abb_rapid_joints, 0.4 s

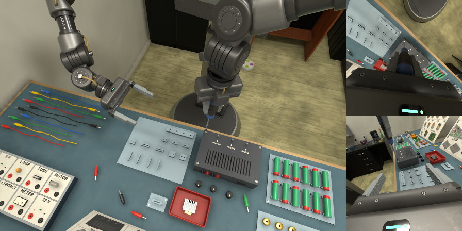R joints 80 40 -121 91 10 40 -114, 513 -86 167, -11 96 -25, 99 12 0, 110. L joints 119 15 -122 121 -56 12 -129, 436 128 224, 0 0 -100, -63 78 0, 29. Torso joints 779. Base. Camera 777 200 719, -45 -28 -85, -50 86 -2
T_ROB_R: MoveAbsJ [80.4,39.5,-120.8,91.5,9.5,40.2,-114.3], vmax, fine, tool0;
T_ROB_R: g_MoveTo 109.7;
T_ROB_L: MoveAbsJ [118.7,14.7,-122.1,121.2,-55.7,12.2,-128.7], vmax, fine, tool0;
T_ROB_L: g_MoveTo 29.2;
Set_torso [779.5];
Set_base [0.0,0.0,0.0];

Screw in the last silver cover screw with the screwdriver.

T_ROB_R: MoveAbsJ [80.5,39.6,-120.8,91.6,9.5,40.2,-114.3], vmax, fine, tool0;
T_ROB_L: MoveAbsJ [117.7,15.4,-120.4,121.3,-57.5,12.0,-80.9], vmax, fine, tool0;
T_ROB_L: g_MoveTo 0.1;
Set_torso [778.6];
